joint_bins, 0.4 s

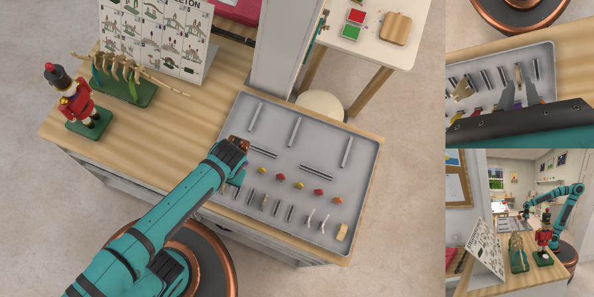R joints 15 -20 134 0 66 -16, 404 -94 68, 0 0 -100, -1 100 0, 22. Base. Camera 136 -189 1146, 32 13 -94, 39 -92 1

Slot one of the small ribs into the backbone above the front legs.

128 128 128 128 128 128 1 128 128 128
